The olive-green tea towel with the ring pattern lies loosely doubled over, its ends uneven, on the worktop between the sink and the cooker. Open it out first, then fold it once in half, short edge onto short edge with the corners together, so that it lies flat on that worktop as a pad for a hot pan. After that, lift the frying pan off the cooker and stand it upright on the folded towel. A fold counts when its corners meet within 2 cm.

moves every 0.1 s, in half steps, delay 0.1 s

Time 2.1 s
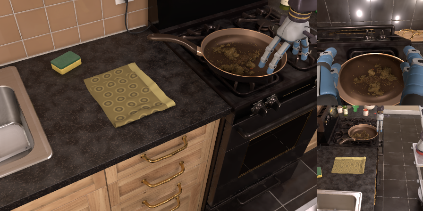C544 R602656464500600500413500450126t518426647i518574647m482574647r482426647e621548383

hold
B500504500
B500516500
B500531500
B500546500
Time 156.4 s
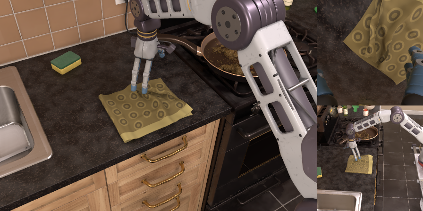C544 R493675467500600500469500405126t518399627i518579644m482578645r482397629e544580394

Ri500494502m500495501
Ri500495501m500495501
Ri500494501m500495501
Rm500495501
Ri500495500m500495500
R498500499500502500500i500495500m500495500
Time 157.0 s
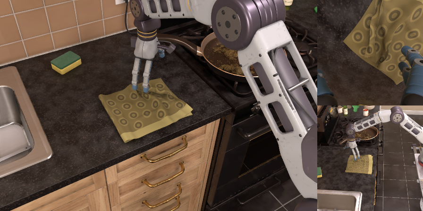C544 R493675467500600500469500405126t518399627i518567647m482567647r482397629e544580394

R492502490498512501500i500495500m500495500
R487506478495524503500i500494500m500494500
R482512466493536504500i500494500m500494500
R478518459490542506500
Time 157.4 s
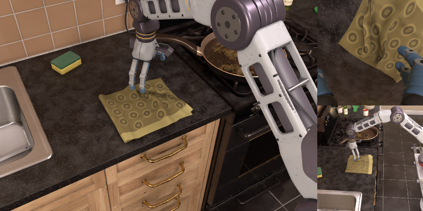C544 R492675464499600498458497409126t518399627i518561647m482561647r482397629e543580394

R476528458488542507500
R478536459490538508500
R482538466492532506500
R486530474494524507500
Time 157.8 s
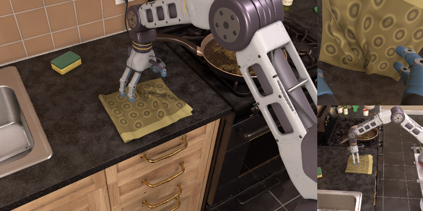C544 R486682455492599491433488427126t518399627i518558647m482558647r482397629e542579392

R491518485497514505500
hold
hold
hold
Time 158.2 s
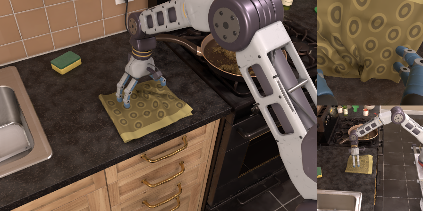C544 R485685453489599490429486431126t518399627i518558647m482558647r482397629e542579392

R500506500
R500516500
R500520500
R500520500
R500518500
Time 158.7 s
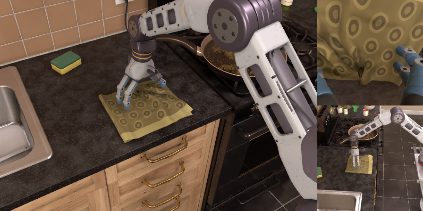C544 R485687453489599490429486431126t518399627i518558647m482558647r482397629e541580393

R500518500
R500510500
R500508500498500499500
hold
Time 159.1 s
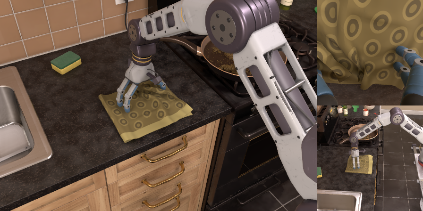C544 R485690453490599491429487431126t518399627i518558647m482558647r482395627e540581393

hold
Ri500506500m500507500
Ri500504501m500504501
Ri500504501m500504501
Ri500504501m500505501
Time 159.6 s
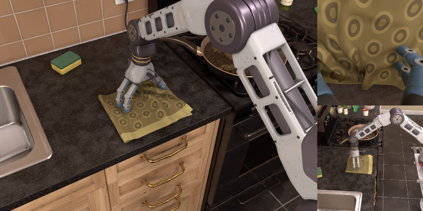C544 R485690453490599491429487431126t518399627i518562647m482562647r482395627e540581393

Ri500505500m500506500
Ri500506499m500507499
Ri500507499m500508498
Ri500507499m500507498
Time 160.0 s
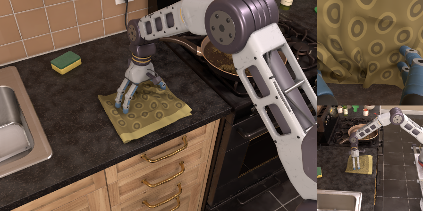C544 R485690453490599491429487431126t518399627i518566648m482568648r482395627e540581393

Ri500506499m500506499
Ri500505499
Ri500503499
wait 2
R500506500498500499500
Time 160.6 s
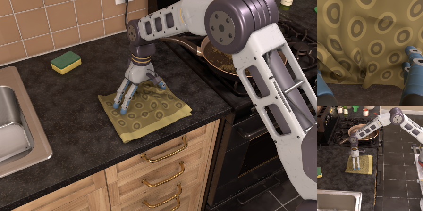C544 R485690453491599491429487431126t518399627i518576646m482576646r482395627e540581393

R501506498500500500500
R501506498500500500500
hold
hold
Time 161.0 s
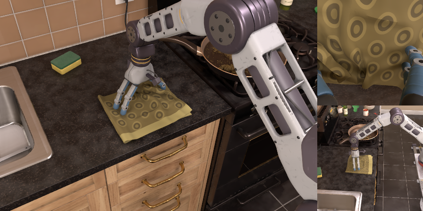C544 R485690453492599492428489431126t518399627i518576646m482576646r482395627e540581393

hold
Ri500508496m500508496
hold
hold
hold
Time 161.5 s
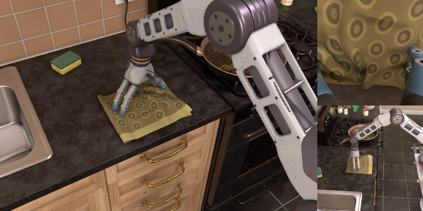C544 R485690453492599492428489431126t518399627i518581643m482581644r482395627e540581393

hold
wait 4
R500488500
R502472501
R511460507500494500500
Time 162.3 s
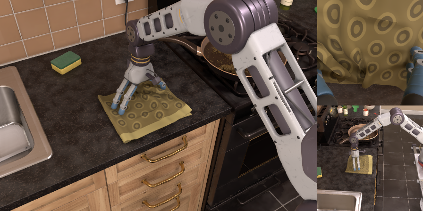C544 R485688453492599492428488431126t518399627i518584642m482584642r482397628e541580392

R519458513505488495500r500501500
R528458520508480492500
R531460523511476490500
R531468523510478492500
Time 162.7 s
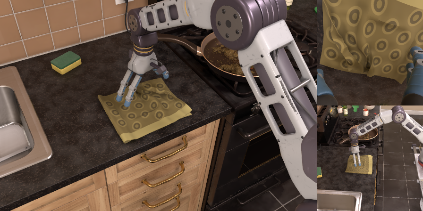C544 R490680456496600495436494424126t518399627i518584642m482584642r482398629e543577391

R524476517508482492500
R516486510
R505496503
hold
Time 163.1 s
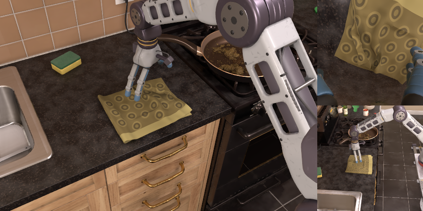C544 R494676459500600500444500417126t518399627i518584642m482584642r482398629e545575390

hold
hold
Rt500505506i500494503m500494502r500505505
Rt500515514i500491504r500513510
Rt500525517i500482507m500484506r500517511
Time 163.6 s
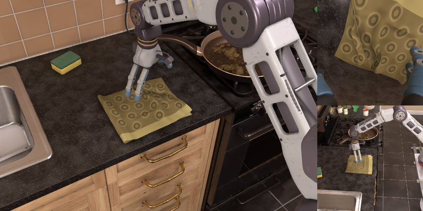C544 R494676459500600500443500418126t518404633i518580644m482579644r482402633e545575390

Rt500516511i500481507m500481507r500518511
Rt500520510i500480506m500481506r500518510
Rt500517507i500483503m500482504r500519508
Rt500514506m500487502r500519507
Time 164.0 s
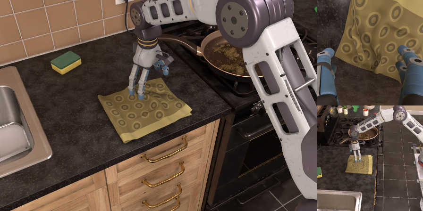C544 R494676459500600500443500418118t518426647i518560651m482561650r482421644e545575390

Rt500509503i500491501m500490501r500520506
Rt500507501i500492500m500492500r500518504
Rt500506500i500492499m500493499r500515502
Rt500507500m500494499r500510501
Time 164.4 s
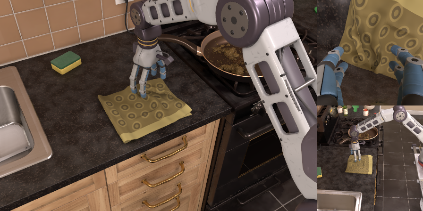C544 R494676459500600500443500418092t518440651i518548651m482548651r482444651e545575390

Rt500509500i500494499m500494499r500508500
R502500501500498500500t500511499i500494498m500494498r500507499
R513504507500492500500t500512499i500494498m500494498r500506499
R523508516500484500500t500512498i500494498m500494498r500505499
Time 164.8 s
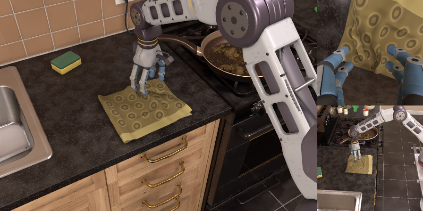C544 R494676459500600500444500417072t518452651i518540649m482540650r482455651e545575390

R533514523500478500500t500513497i500494498m500494498r500506499
R535514524500476500500t500510497i500495498m500495498r500506498
R534512521500478500500r500505498
R528510518500482500500r500505498
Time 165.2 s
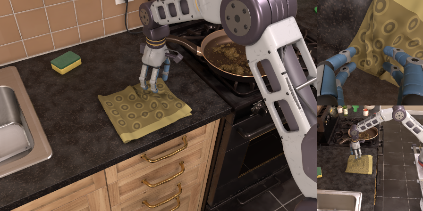C544 R501679464500600500458500409051t518466647i518533647m482534647r482462649e547576392

R516506510500488500500r500505498
hold
Rr500502499
R500500500
R500502500
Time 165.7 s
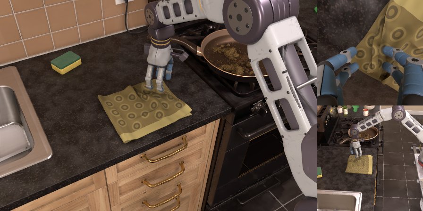C544 R504680466500600500464500407049t518467647i518533647m482533647r482467647e549576394

R500510500
R500522500
R499528498
R499528498
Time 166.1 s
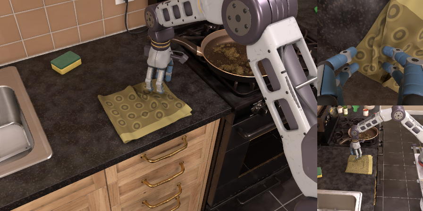C544 R504684466500600500464500407049t518467647i518533647m482533647r482467647e548578395

R500524500
R503518503500502500500
R509508506
R512502509500504500500
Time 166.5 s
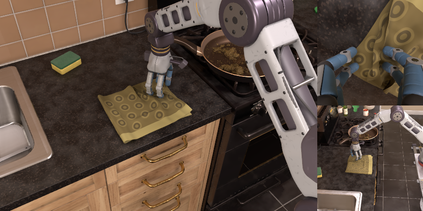C544 R504687466500600500463500407049t518467647i518533647m482533647r482467647e548579396

R516498510502510501500
R516498508502514499500
R518496509502516499500
R518496509502518499500
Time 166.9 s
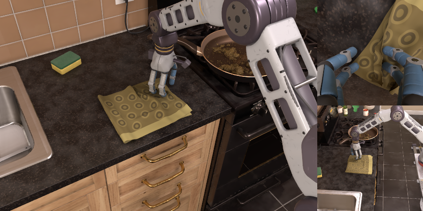C544 R507687468501600501455501410049t518467647i518533647m482533647r482467647e549579396

R518494509502520499500
R516494508503518497500
R511496505502510499500
hold
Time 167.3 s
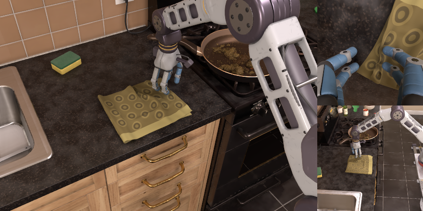C544 R511686470502600503445503416049t518467647i518533647m482533647r482467647e551578396

hold
hold
R507500504503512497500
R517498507505524495500
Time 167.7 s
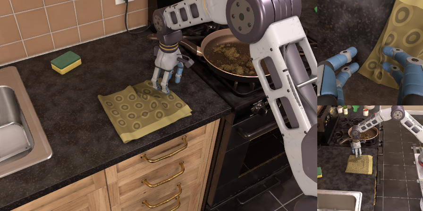C544 R511686470502600503445504417049t518467647i518533647m482533647r482467647e551577396

R520498510508530494500
R522498510508532494500
R520500510508532492500
R521498508506530491500
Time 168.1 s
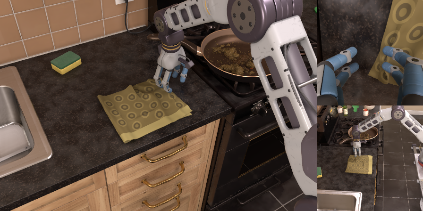C544 R515686472507599507429510431049t518467647i518533647m482533647r482467647e551577396

R517500507506528491500
R518500509506528493500
R516502508503526495500
R517502507501522498500
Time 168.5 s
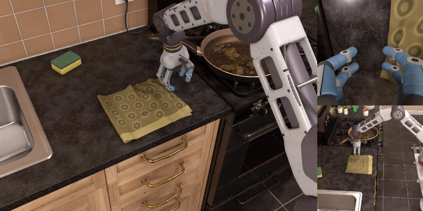C544 R520685474515598509416517449049t518467647i518533647m482533647r482467647e551578396

R510502503500514500500
hold
hold
R500482500
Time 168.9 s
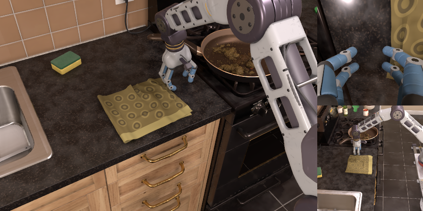C544 R521686474515598508413517454049t518467647i518533647m482533647r482467647e551578397

R500464500
R490452497499496502500
R478456496497494503500
R457466497494488509500
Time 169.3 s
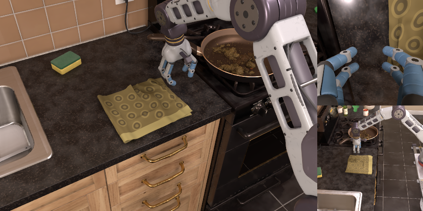C544 R519677474514599508414516452049t518467647i518533647m482533647r482467647e552575395

R440480499491482512500
R430488498490480514500
R431488496492480514500
R440490499493484513500
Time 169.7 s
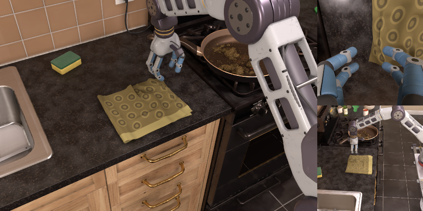C544 R506674473505600503420505441049t518467647i518533647m482533647r482467647e549578396

R455492498494488509500
R473496499497492505500
hold
hold
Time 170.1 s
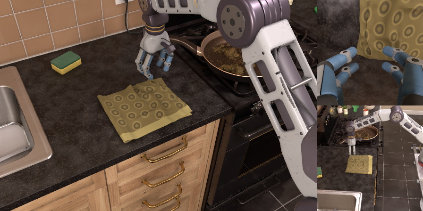C544 R499673472500600500423500436049t518467647i518533647m482533647r482467647e546580397

hold
Ri500519500m500519500
Rm500518501
Ri500516501m500516501
Ri500509501m500510501
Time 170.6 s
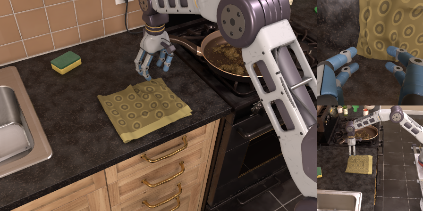C544 R499673473500600500423500436062t518467647i518545647m482545648r482467647e547580397

Ri500507501m500508501
Ri500507501m500508500
Ri500507501m500508500
Ri500507500m500508500
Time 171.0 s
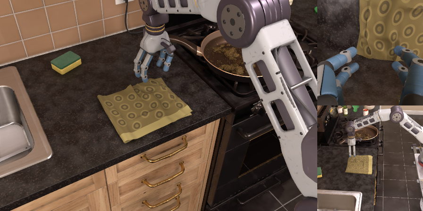C544 R499673473500600500423500436074t518467647i518557648m482558649r482467647e547580397

Ri500507500m500507500
Ri500508499m500507499
Ri500507499m500508499
Ri500507499m500508499
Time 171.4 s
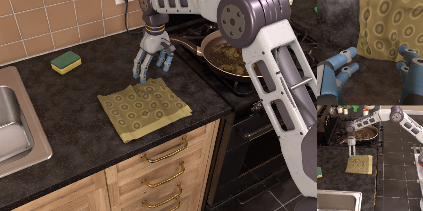C544 R499673473500600500423500436081t518467647i518565648m482566648r482467647e547580397

R498502499500502500500i500507499m500506499
R488512491500510500500i500505499
R478524482501520498500
R467534475501528498500
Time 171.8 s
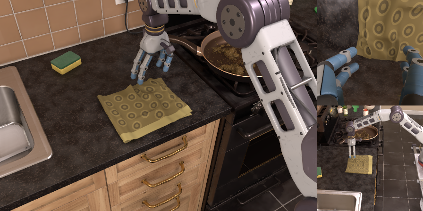C544 R498674471500600500420500439090t518467647i518574647m482574647r482467647e545581396

R464538474502532499500
R469536477502526499500
R481532485501518498500
R492530492
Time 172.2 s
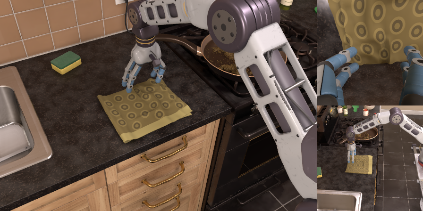C544 R492681467502600501411502455090t518467647i518574647m482574647r482467647e542582395

R497528497
R498526499
R500526500
R500516500
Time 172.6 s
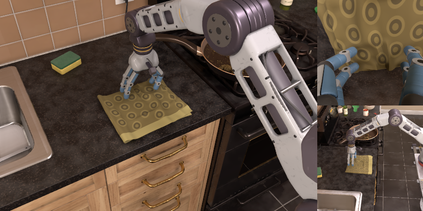C544 R491687466502600501409502458090t518467647i518574647m482574647r482467647e540585396

hold
R500508500
hold
Rt500490500r500490500
Rt500475500r500481500
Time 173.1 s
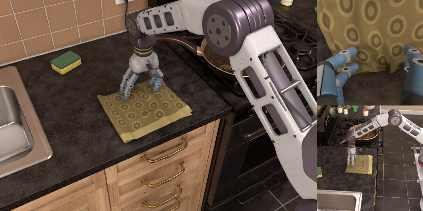C544 R491688466501600501409501458091t518467647i518574647m482575647r482467647e540585397

Rt500484501
Rt500489501r500486500
Rt500494501r500490501
Rt500493501r500493501
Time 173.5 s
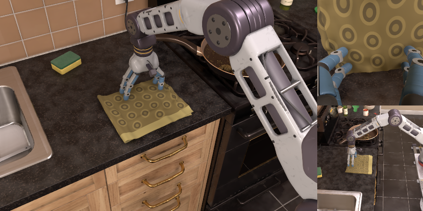C544 R491688466501600501409501458110t518448648i518574647m482575647r482449647e540585397

Rt500492500r500493501
Rt500490500r500493500
Rt500489499r500492500
Rt500489499r500492500
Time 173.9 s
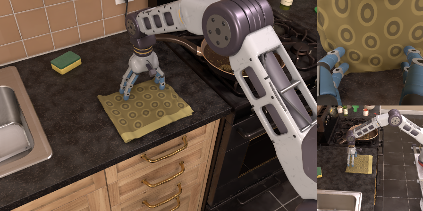C544 R490688466501600501409501458117t518441649i518574647m482574647r482444648e540585397

Rt500489498r500492499
Rt500490498r500491499
Rt500493498r500490499
hold
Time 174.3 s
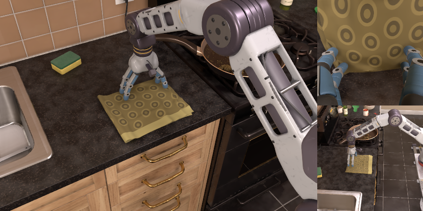C544 R490688466501600501409502458126t518427647i518574647m482574647r482442649e540585396

Rr500490498
Rr500488498
R502504499
R502488499r500488497
R504470499r500487496
